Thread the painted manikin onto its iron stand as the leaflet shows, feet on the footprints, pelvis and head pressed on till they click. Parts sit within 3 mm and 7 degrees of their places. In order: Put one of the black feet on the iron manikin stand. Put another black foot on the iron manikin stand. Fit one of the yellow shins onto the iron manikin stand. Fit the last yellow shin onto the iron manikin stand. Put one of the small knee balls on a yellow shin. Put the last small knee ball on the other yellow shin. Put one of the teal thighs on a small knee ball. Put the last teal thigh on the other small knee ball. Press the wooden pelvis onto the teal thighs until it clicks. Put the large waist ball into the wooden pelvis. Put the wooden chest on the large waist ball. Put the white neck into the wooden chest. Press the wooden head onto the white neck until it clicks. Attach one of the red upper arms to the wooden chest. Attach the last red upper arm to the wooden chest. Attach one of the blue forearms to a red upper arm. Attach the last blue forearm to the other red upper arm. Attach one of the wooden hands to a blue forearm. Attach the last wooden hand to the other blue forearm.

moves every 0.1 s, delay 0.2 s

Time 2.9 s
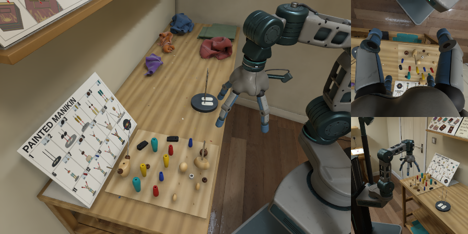C543 R554618387500600500419500442161t500407658i593500658m500593658r407500658e624562392

hold
R500497500
R500490500e500491500
R500482500e500482500
R500475500e500477500
R500473500e500477500
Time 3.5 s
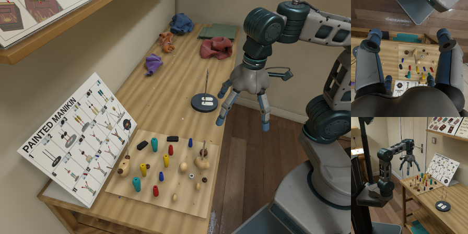C543 R554616387500600500419500442161t500407658i593500658m500593658r407500658e624561392

R500475500e500477500
R500480500e499478500
R500489500
hold
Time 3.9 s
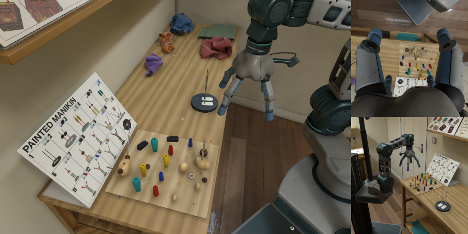C543 R554605387500600500419500442161t500407658i593500658m500593658r407500658e624551392

hold
hold
hold
B502500500
B511500500
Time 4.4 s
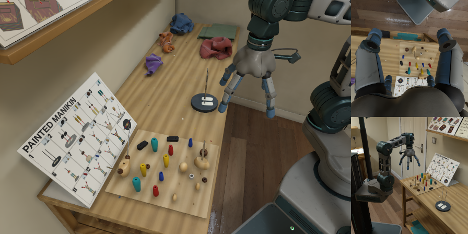C543 R554604387500600500419500442161t500407658i593500658m500593658r407500658e624548392

B526500500
B538500499
B541500499
B535500499
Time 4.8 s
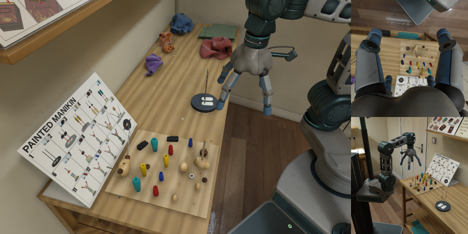C543 R551603391500600501419500442161t500407658i593500658m500593658r407500658e621548396

B521500500
B508500498
B503500491
B506500480
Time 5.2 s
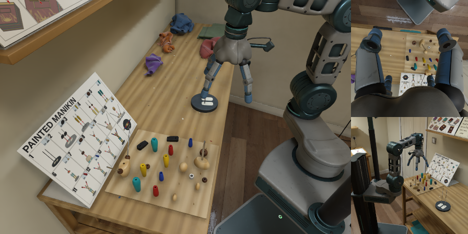C543 R542604404500600500418500442161t500407658i593500658m500593658r407500658e613548408

B509500468
R500500502 B512500459
B515499450
R500500501 B518499442
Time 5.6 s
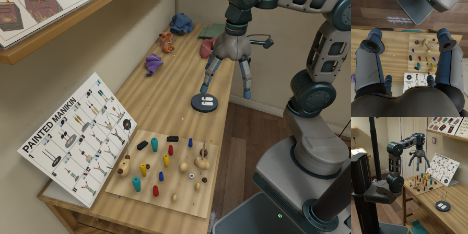C543 R544603411500600500415500447161t500407658i593500658m500593658r407500658e614548411

B520499436
B522499431
R501500500 B523498426
R501500501 B524498423
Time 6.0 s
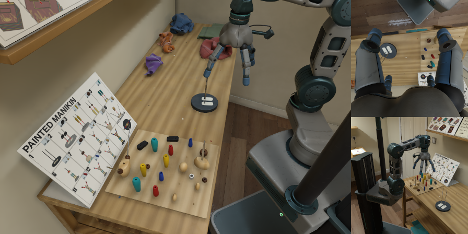C543 R552603434500600500407500464161t500407658i593500658m500593658r407500658e622548421

B524498422
B524498423
B524498423
B524498426
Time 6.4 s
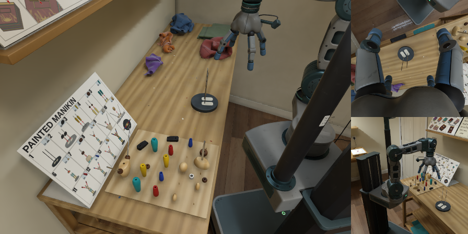C543 R568604459500600500401500488161t500407658i593500658m500593658r407500658e634548430

B522498430
B520498437
B518499444
B516499451
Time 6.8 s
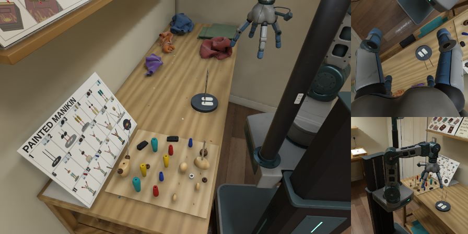C543 R586604477500600500400500508161t500407658i593500658m500593658r407500658e643548435

B513499458
B510499468
R499499499 B507499479
B504499489
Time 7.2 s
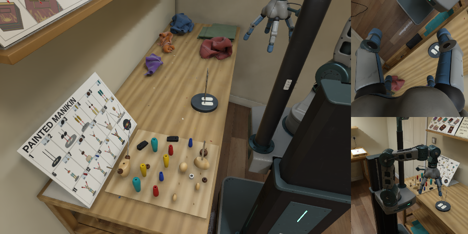C543 R602604488500600500403500523161t500407658i593500658m500593658r407500658e651548438

hold
R499499499
hold
hold
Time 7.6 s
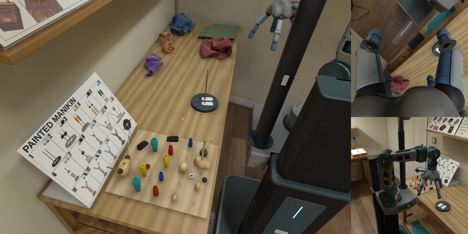C543 R607604491500600500404500527161t500407658i593500658m500593658r407500658e654548438

hold
R497500498t500501500i499500500m500499500r501500500 B500500500
R492501495500501500500t500502500i498500500m500498500r502500500
R486503492500502500500t500507503i489500504m500489504r511500504e497502506
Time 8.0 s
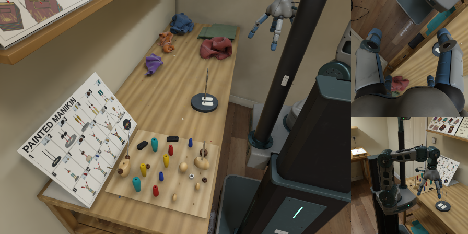C543 R606603490500600500404500527161t500407658i593500658m500593658r407500658e654548438

R480504488500503500500t500504500i496500500m500496500r504500500
R475506483500503500500t500504499i497500499m500497499r503500499
R467508479500503500500t500506498i495500498m500495498r505500498e487507502
R463510477500505500500t500505501i492500502m500492502r508500502
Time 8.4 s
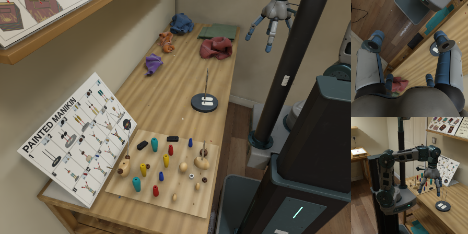C543 R600604486500600500405500530155t500412659i586500659m500586659r413500659e652548440

R462511474500505501500t500503500i497500500m500497500r503500500
R459509475500505501500t500504500i497500499m500497499r503500499
R457508474500505501500t500509499i494500498m500494498r506500498
R458507473500505501500t500510500i491500499m500491499r509500499
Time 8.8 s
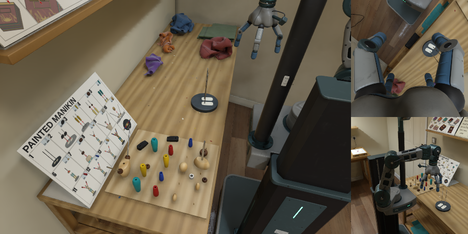C543 R582608475501600500407501538145t500418658i582500659m500582659r418500659e643552441

R460508474500505501500t500504500i494500501m500494501r506500501
R460509473500505501500t500514500i478500501m500478501r522500501
R459509472500505501500t500509500i491500500m500491500r509500500
R457509472500505501500t500509500i492500499m500492499r508500499
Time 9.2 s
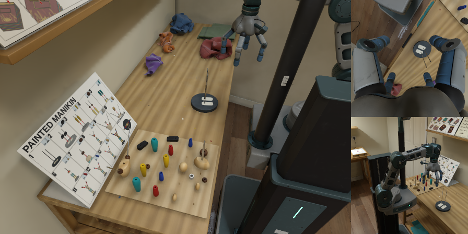C543 R566611465501600500410500544129t500426658i574500658m500574658r426500658e634555442

R457509472500505501500t500505500i495500499m500495499r505500499e465507508
R457509472500505500500i498500499m500498499r502500499
R457509473500506500500t500509500i491500500m500491500r509500500
R458511472500506501500t500506499i490500499m500490499r510500499
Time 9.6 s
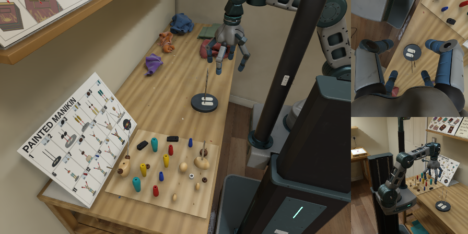C543 R548614453500600501414500551106t500438658i562500658m500562658r438500658e620559444

R460511471500505501500t500514498i478500497m500478497r522500497
R461511472500506501500t500505500i495500500m500495500r505500500
R460514473500507501500t500509500i495500500m500495500r505500500e462513497
R463520474500506501500t500504501i498500501m500498501r502500501
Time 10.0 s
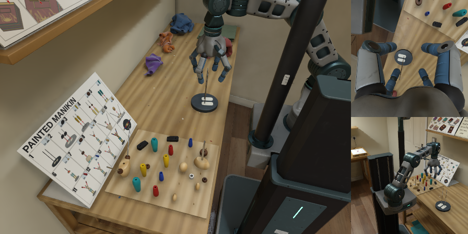C543 R531619440501600500418500558080t500449657i548500656m500548656r452500656e604563444

R466527475500505501500t500505500
R470533477500504501500t500505500i496500500m500496500r504500500
R473539481500503501500t500505500i496500500m500496500r504500500
R478543484500503501500t500505500i496500500m500496500r504500500
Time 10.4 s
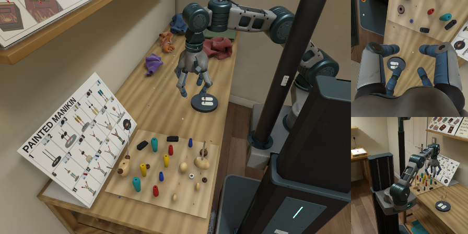C543 R516629429501600500424500565071t500454657i545500657m500545657r455500657e587571441

R482544486500504501500t500505498i491500498m500491498r509500498e481545494
R485545488500504501500t500514496i479500494m500479494r521500494
R485546490500503501500t500504500i496500500m500496500r504500500
R487544489500503501500t500502500i497500500m500497500r503500500
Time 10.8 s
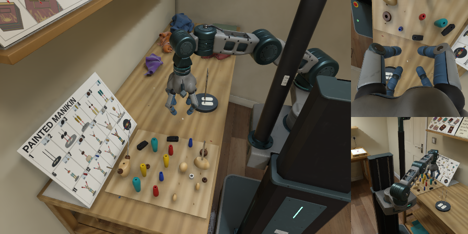C543 R507646422501600500428500569059t500461656i538500656m500538656r462500656e577589437

R488539489500503501500t500507499i491500498m500491498r509500498
R489532492t500500501i500500501m500500501r500500501
R491525494500502500500t500504499i493500498m500493498r507500498
R494517496t500494502i509500503m500509503r491500503
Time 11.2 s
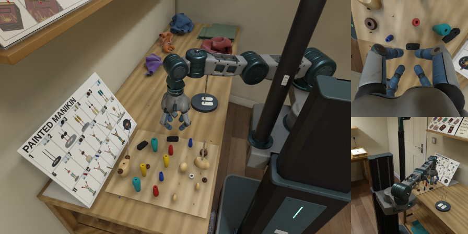C543 R501664418500600501431500572040t500469655i528500655m500528655r472500655e570608435

R496510497
R498504499
hold
R500500500
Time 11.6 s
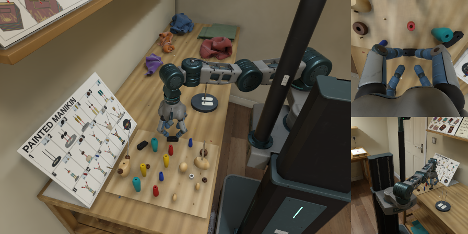C543 R498671416501600501432500573049t500465657i533500657m500533657r467500657e567616434

hold
hold
R500502500
R500505500
R500509499
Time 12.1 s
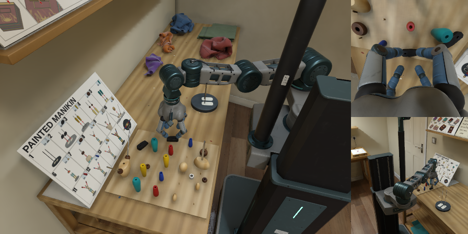C543 R498671416500600501432500573052t500465657i535500657m500535657r465500657e567616434

R501512499499500501500
R500514499
R500515499
R499515499
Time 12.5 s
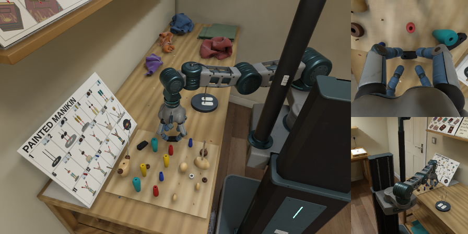C543 R498675416500600500432500573052t500465657i535500657m500535657r465500657e567619434

R500513499
R500509499
R500506499
R500504500
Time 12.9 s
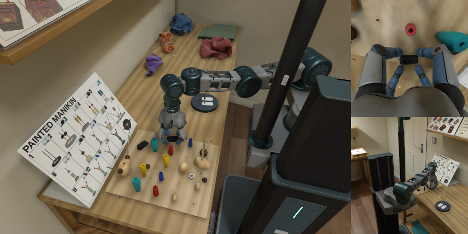C543 R498681415500600499432500573052t500465657i535500657m500535657r465500657e568623434

Re501493499
Re500493499
Re500493499
Re500493499
Rt500500501m500501501e500493499
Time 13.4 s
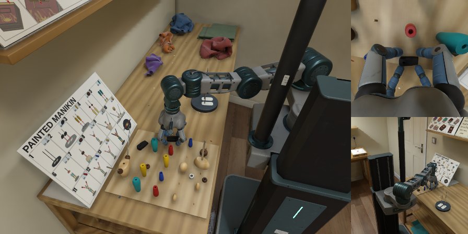C543 R498682415499600500432500573052t500465657i535500657m500535657r465500657e568623433

Re500493499
R501500501
R502499502
Re502490497
R501499500
Re500492497
hold
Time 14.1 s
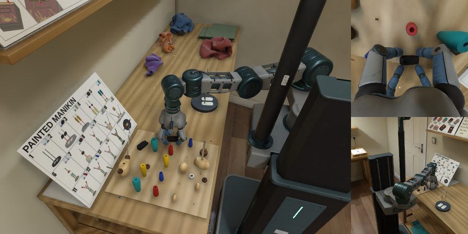C543 R498682416500600500432500574052t500465658i535500657m500536658r465500657e569622433

hold
Rt500506499i496500500m500494499r504500500
hold
Rt500506499i496500500m500494499r504500500
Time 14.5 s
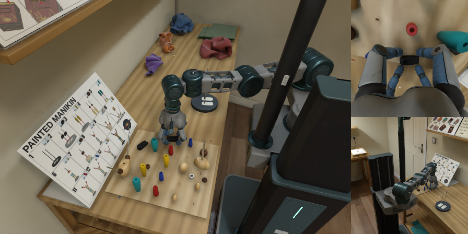C543 R498682416499600500432500573052t500465658i535500657m500536658r465500657e569621433

Rt500505500i496500500m500495500r504500500
Rt500504500i496500500m500496500r504500500
Rt500504500i496500500m500496500r504500500
Rt500505500i496500500m500495500r504500500
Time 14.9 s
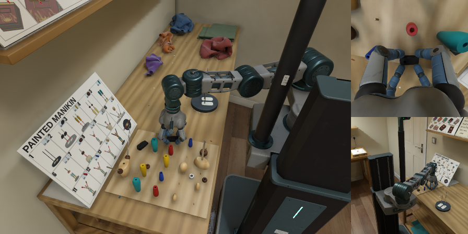C543 R498682415499600500432500573040t500471657i531500657m500530657r469500657e569621433

Rt500499500i496500500r499500500
Rt500499500i496500500m500501500
Rt500502499i499500499m500498499r502500499
Rt500507498i495500497m500493497r508500497
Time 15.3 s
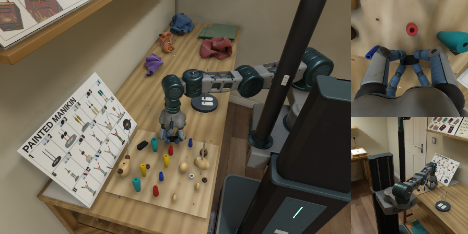C543 R498681415499600500432500573034t500474658i527500657m500526658r471500658e569621433

Rt500509497i490500496m500488496r513500496
Rt500506498i492500497m500490497r510500497
Rt500506498m500491497
R500497500
R500494500t500507497i493500497m500490496r510500496e499488498
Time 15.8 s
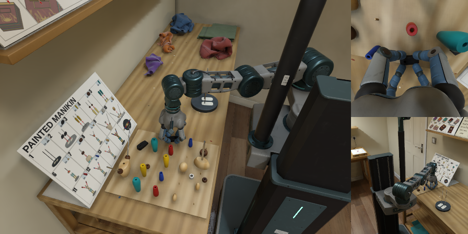C543 R498681416499600500432500573030t500475657i524500656m500525657r473500657e569621433

R500492501i494500498
R501490500t500508497i497500499m500496498r511500496
R500489501t500507497r512500495e499487499
R500488500500499499500
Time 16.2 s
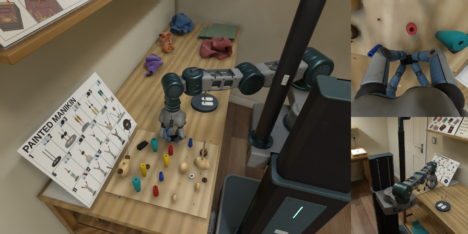C543 R498679416499600500432500573026t500476657i521500655m500521656r473500657e569618433

R500483499500497499500m500495498r512499495
R500476499500496500500t500508497i496499499r512499495
R501468501500495500500i496499499r512499495
R503462504500494500500i496499499m499495498r512499495
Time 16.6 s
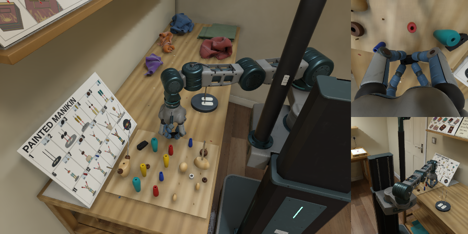C543 R498674416500600500431500572026t500476657i521500655m500521656r473500657e568613433

R506459509500492500500i496499498m499495498r512499495e509442503
R510460514500491500500i496499498m499495498r512499495e513435506
R510469513500487500500i496498499m499495498r512498495e511455506
R507482511500484499500i497498499m499495498r513498495e507477505
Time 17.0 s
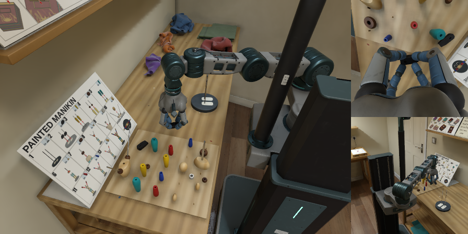C543 R500656418500600500423500564026t500476657i521500656m500521656r473500657e572592435

R505486510500482500500i497498499m499495498r513498495
R506488511500481500500i497498499m499495498r513498495
R507487513501482500500i497498499m499495498r513498495e506487506
R506488514501482499500i497498498m499495498r513498494
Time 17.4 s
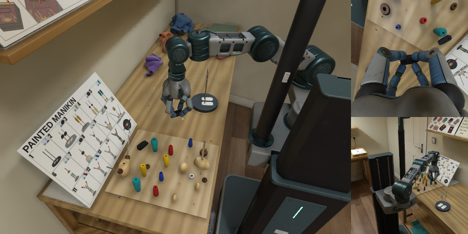C543 R503648423499600500410500544026t500476657i521500656m500521656r473500657e575584437

R508487514500482499500i497498498m498496498r513498494
R510485514500482500500i497497498m498496498r513498494e510485507
R511486516500482500500i497497498m498496498r513497494
R510486516500481500500i497497499m498496498r513497494
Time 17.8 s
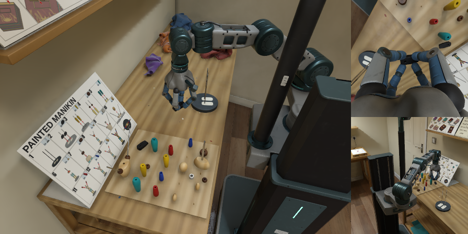C543 R506644428500600500402500522026t500476657i521500656m500521656r474500657e577580439

R510486517500481500500t500509496i497497499m498496498r513497494
R511487516500482499500i498497499m498496498r513497494e510486507
R510487516501482499500i498497499m498497498r513497494
R509486516500482500500i498497499m498497498r513497494
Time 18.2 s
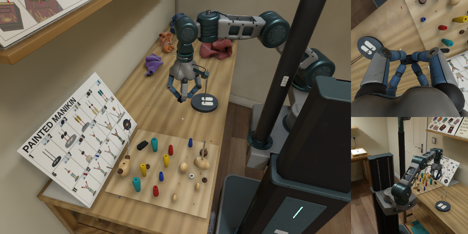C543 R510638435499600500400499494026t500476657i521500655m500521656r474500657e582575442

R510487515500481500500i498497499m498497499r513497494e510490507
R510487517500481500500i498497499m498497499r513497494
R509488516500482499500i498497499m498497499r513497494e508489507
R508487515500482500500i498497499m498497499r513497494
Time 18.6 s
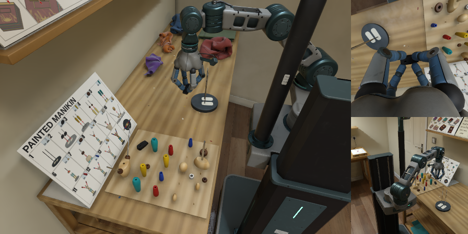C543 R515631443499600500407499464026t500476657i521500655m500521655r474500657e588569446

R509489513500481500500i498497499m498497499r513497494
R510490513500482500500i499497499m498497499r513497494e508504506
R509490514501482500500i499497500m498497499r513497494
R509491515501482500500i499497500m498497499r513497494
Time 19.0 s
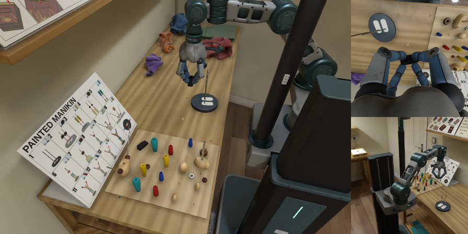C543 R518627449500600499420499439026t500476657i521500655m500521655r474500657e591567449

R509494515500481499500i499497500m498498499r513497494
R509495515499481499500i499497499m498498499r513497494
R511495515500482500500i499497499m498498499r513497494
R512495514500482500500i499497500m497498500r513497495
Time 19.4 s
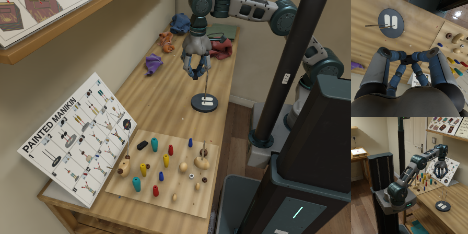C543 R522623455500600500437500422026t500476657i521500655m500521656r474500656e593568451

R511495514500482500500i499497500m497498500r513497495
R509497514500481500500i499497500m497498500r513497495
R510499515500482500500i499497500m497498499r513497494
R510499514500482500500i499497500m497498499r513497494
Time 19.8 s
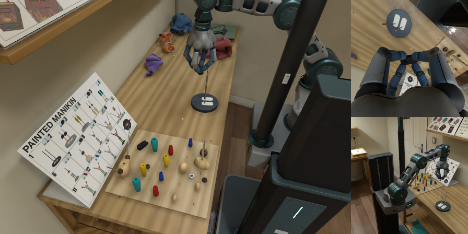C543 R526621461500600500461500408026t500476657i521500655m500521656r473500657e596565454

R510499514500482499500i499497500m497498499r513497494
R510499514500481499500i499497500m497498499r513497495
R510499513499481500500i499497499m497498499r513497494
R510500513499482500500i499497499m497498499r513496494
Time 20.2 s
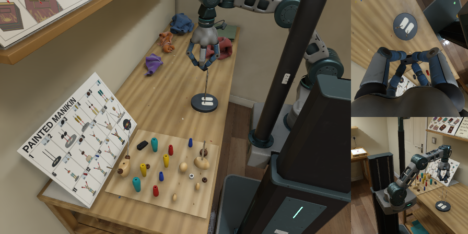C543 R531621468500600500491500400026t500476657i521500656m500521656r474500656e599564458

R509501513500482500500i499497499m497498499r513496494
R509502513500482500500i499497500m497498499r513496495
R510502513500482500500i499497500m497498499r513496494
R510502513500483500500i499497500m497498499r513496494
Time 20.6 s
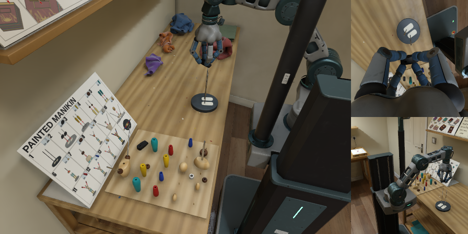C543 R534621473500600500515500401026t500476657i521500655m500521656r474500656e601564461

R508502511500484500500i499497500m497498500r513496495
R506501509500486500500i499497500m497498499r513496495
R504501506500488500500i499497500m497498499r513496495
R504501505500488500500i499497499m497498499r513496494
